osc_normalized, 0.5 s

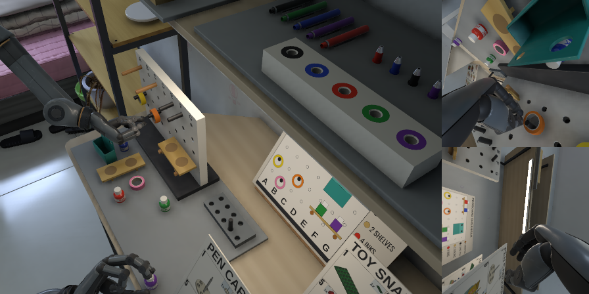R 488 -359 179, 79 -61 -1, 40 50 77, 27, tips 17 25 123, 26 69 125, 6 68 125, -13 40 67. L 634 128 142, 100 9 -1, -7 86 50, 0, tips 17 -39 124, 24 -51 125, 6 -44 75, -13 -40 67. Camera 476 -727 921, 30 62 -73, 90 -44 0

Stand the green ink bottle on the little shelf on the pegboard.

[0.000, 0.000, 0.000, 0.000, 0.000, 0.000, 0.45, 0.000, 0.000, 0.000, 0.000, 0.000, 0.000, 0.000, 0.000, 0.000, 0.000, 0.000, 0.000, 0.007, -0.472, 0.367, -0.002, 0.000, 0.013, 1.00, 0.010, -0.070, -0.032, -0.009, 0.084, -0.038, 0.000, 0.000, -0.025, 0.002, -0.001, -0.020]
